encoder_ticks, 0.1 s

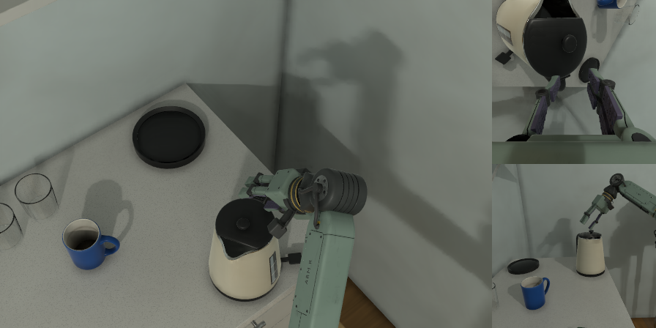R joints -70 110 49 103 90 97 -154, 730 116 252, 63 10 -77, 68 40 61, 48. Torso joints 580. Camera 242 547 1306, 44 -36 -82, -61 -79 1
1253,3304,2603,3215,3069,3156,296,48,580

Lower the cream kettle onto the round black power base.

1321,3299,2631,3221,3103,3162,241,48,579
